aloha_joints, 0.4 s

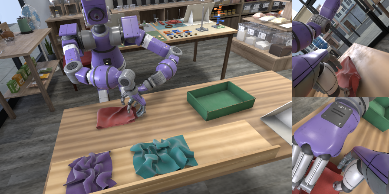R joints 106 -2 -82 64 78 -81 -27, 514 101 42, 0 -43 -90, 0 90 -43, 35, tips 15 22 124, 21 72 125, 4 72 125, -13 73 122. L joints 64 58 -51 109 118 -47 -80, 437 90 50, 17 -46 -87, 9 89 -45, 56, tips 15 -12 124, 21 -82 125, 4 -83 125, -13 -83 122. Torso joints 379. Base. Camera 1276 46 658, -81 14 -57, 22 97 -7
[1.125, 1.005, -0.884, 1.899, 2.067, -0.828, -1.396, 0.58, 0.015, -0.012, 0.124, 0.021, -0.082, 0.125, 0.004, -0.083, 0.125, -0.013, -0.083, 0.122, 1.843, -0.026, -1.432, 1.112, 1.366, -1.410, -0.463, 0.37, 0.015, 0.022, 0.124, 0.021, 0.072, 0.125, 0.004, 0.072, 0.125, -0.013, 0.073, 0.122, 0.379, 0.000, 0.000, 0.000]

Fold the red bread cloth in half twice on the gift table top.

[1.089, 0.980, -0.881, 1.857, 2.076, -0.827, -1.463, 0.60, 0.015, -0.011, 0.124, 0.021, -0.083, 0.125, 0.004, -0.084, 0.125, -0.013, -0.084, 0.122, 1.835, -0.031, -1.471, 1.095, 1.371, -1.376, -0.464, 0.37, 0.015, 0.022, 0.124, 0.021, 0.072, 0.125, 0.004, 0.072, 0.125, -0.013, 0.073, 0.122, 0.380, 0.000, 0.000, 0.000]
